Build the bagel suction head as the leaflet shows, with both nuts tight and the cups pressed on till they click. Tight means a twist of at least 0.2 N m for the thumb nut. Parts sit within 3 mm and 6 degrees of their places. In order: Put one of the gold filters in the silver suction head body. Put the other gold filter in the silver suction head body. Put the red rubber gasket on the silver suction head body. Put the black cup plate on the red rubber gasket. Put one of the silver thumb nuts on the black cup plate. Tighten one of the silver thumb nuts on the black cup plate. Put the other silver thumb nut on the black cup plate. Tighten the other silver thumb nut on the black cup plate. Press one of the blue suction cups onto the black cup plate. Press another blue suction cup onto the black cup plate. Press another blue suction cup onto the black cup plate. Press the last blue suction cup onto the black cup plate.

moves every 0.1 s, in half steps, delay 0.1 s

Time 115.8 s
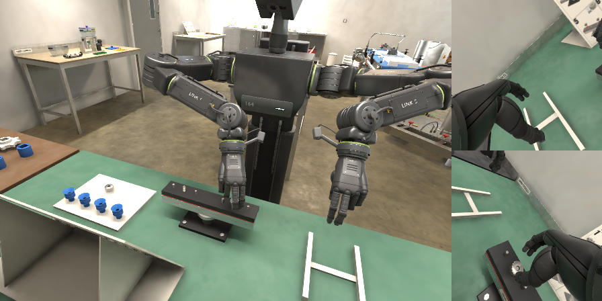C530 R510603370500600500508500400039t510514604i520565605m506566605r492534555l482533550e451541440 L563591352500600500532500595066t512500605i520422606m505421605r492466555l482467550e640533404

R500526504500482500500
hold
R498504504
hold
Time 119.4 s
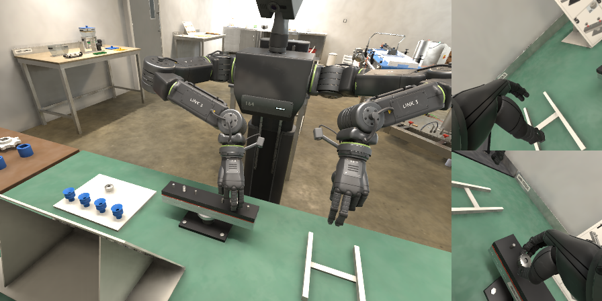C530 R510607372500600500498500400018t509524604i522554605m507556605r491535547l482535543e451544440 L563591352500600500532500595066t512500605i520422606m505421605r492466555l482467550e640533404

R496496505500538500500
R496496505500534500500e524494484
R498498504500532500500t510529487e529482484
R498496504500528500500e530476485
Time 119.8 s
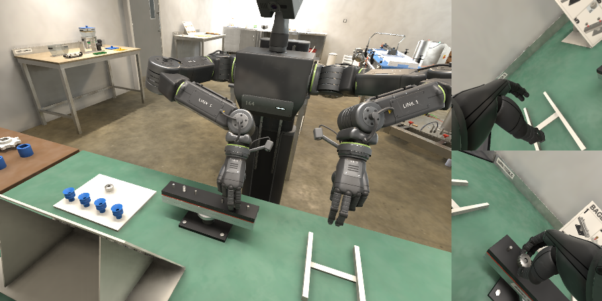C530 R510607372501600500474500403018t509524604i522554605m507556605r491536547l482535543e455544437 L563591352500600500532500595066t512500605i520422606m505421605r492466555l482467550e640533404

R497496503502522501500e524478489
R497496503502516501500e519484491
R497496503499512502500t512529487i495485494e516486494
R496496505500510500500e513488495
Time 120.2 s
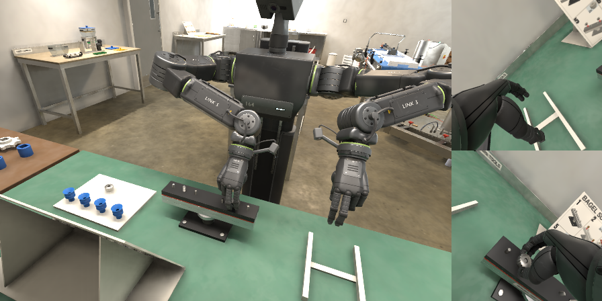C530 R511607372500600500461500408018t509524604i522554605m507556605r491536547l482535543e459540435 L563591352500600500532500595066t512500605i520422606m505421605r492466555l482467550e640533404

R496496505500510500500e513488495
R497496503500512500500e513488495
R498496504500512500500e516490494
R498496504500512500500t512530486e516490494
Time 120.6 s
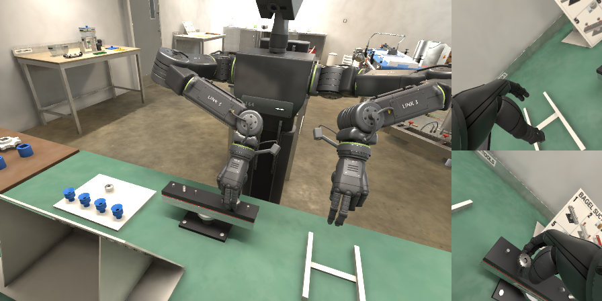C530 R510607372500600500455500410019t510524604i520555605m507555605r491536547l482535543e461537434 L563591352500600500532500595066t512500605i520422606m505421605r492466555l482467550e640533404

R498496504500512500500e516490494
R498496504500512500500e516490494
R498496504500512500500e516490494
R498498504500500500500e500502500
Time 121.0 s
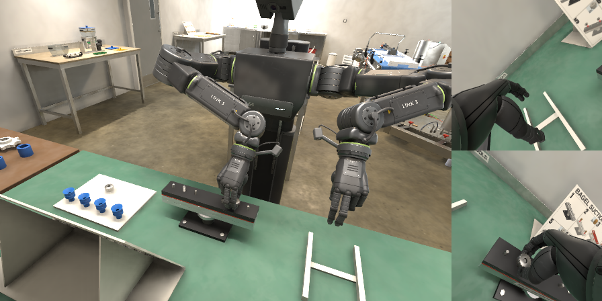C530 R510607372500600500450500414019t510524604i519555605m507556605r491536547l482535543e463535433 L563591352500600500532500595066t512500605i520422606m505421605r492466555l482467550e640533404

Rt513531486m497485493
hold
hold
Rm500489495
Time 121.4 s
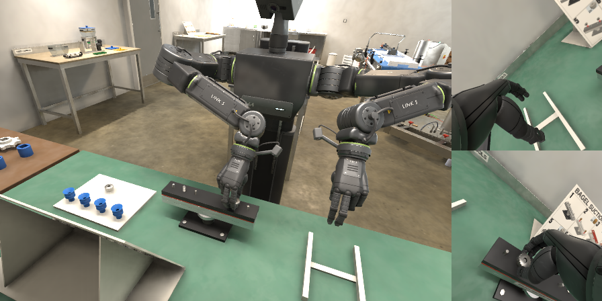C530 R510607372500600500450500413018t511524604i519555605m504553604r491536547l482535543e463536434 L563591352500600500532500595066t512500605i520422606m505421605r492466555l482467550e640534404

Rt510527489i498485495m501492497
Rt505512497i499494498m500496499
R502496501t500499500i500501500m499500500
R501494503t500499500m499501500
R501494503t501499500i500502500m500501500
R500494504t502499500i500502500m500502499
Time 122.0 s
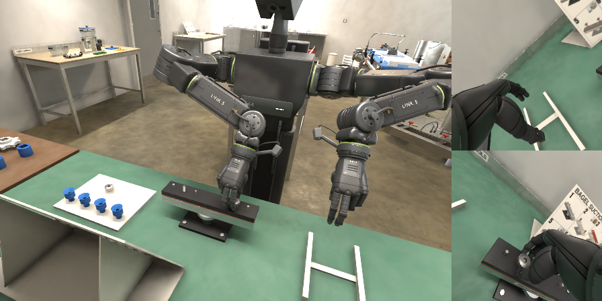C530 R510607372500600500450500413021t510522604i520557605m503554605r491536547l482535543e463535433 L563591352500600500532500595066t512500605i520422606m505421605r492466555l482467550e640534404

R498492504t501496500i500504500m500504499r500500501
R491488505t501490500i500509500m501511500l500498502
R482480507t501492500i500507500m502511501r500498505l500498505
R462480517m502506501r500499503l500500504e474470519
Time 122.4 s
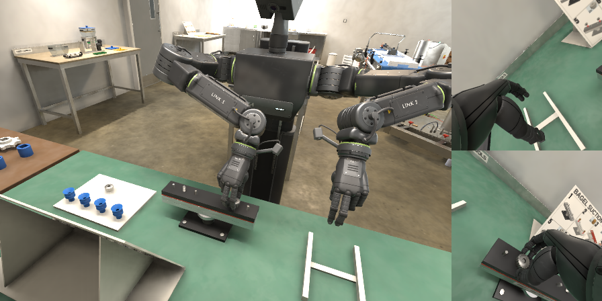C530 R510606372500600500450500414032t512517604i520562605m503560604r491536548l482534543e463535434 L563591352500600500532500595066t512500605i520422606m505421605r492466555l482467550e640534404

R442482528r500499505l500500502e462460532
R417488536r500499504l500500501e443466545
R398494539l500500501e427482558
R386500542l500500501e417494567
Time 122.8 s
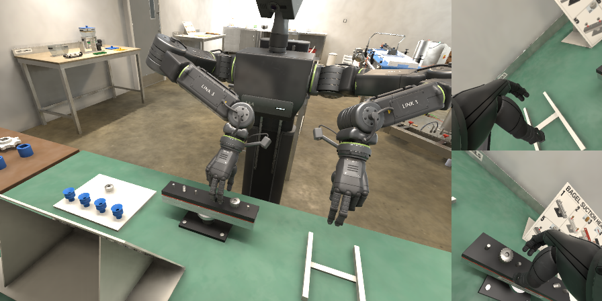C530 R501603376500600499450500414041t513512604i520566605m505566605r492534553l482533547e456529439 L563592352500600500532500595066t512500605i520422606m505421605r492466555l482467550e640533404

R382504547r500500501l501500501e413510576
R379508548l501500501
R378508546
R379508544l500500501
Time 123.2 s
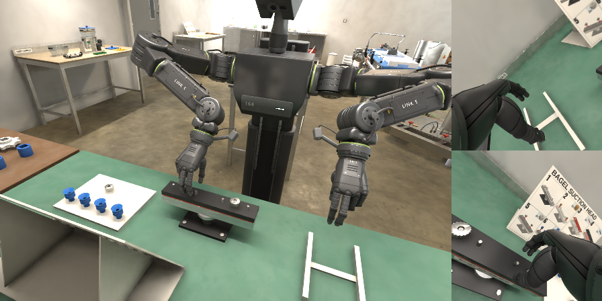C530 R480603383501600499450500414042t513512604i520566605m505566605r492534555l482533549e440530452 L563591352500600500532500595066t512500605i520422606m505421605r492466555l482467550e640534404

R381510545
R378512546
R376510545e449536598
R377512547e456542597
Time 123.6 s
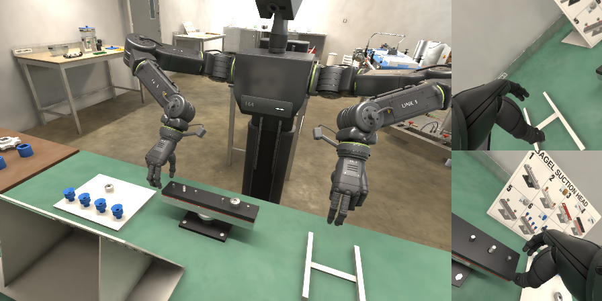C530 R458605391501600500450500413042t513512604i520566605m505566605r492534555l482533550e428533469 L563591352500600500532500595066t512500605i520422606m505421605r492466555l482467550e640534404

R378514550e466536594
R381520549e475538587
R382526547e483538575
R386530542
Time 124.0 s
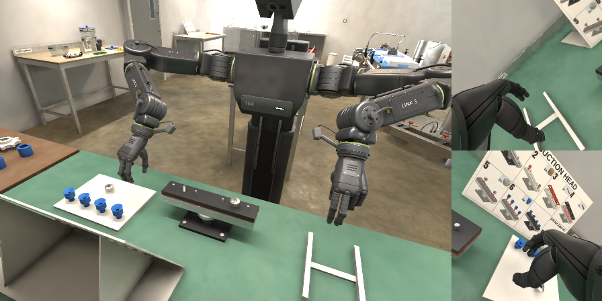C530 R436608399501600500450500413042t513512604i520566605m505566605r492534555l482533550e421540487 L563591352500600500532500595066t512500605i520422606m505421605r492466555l482467550e640533404

R390530542
R409530535
R432526525499500502500
R459524515
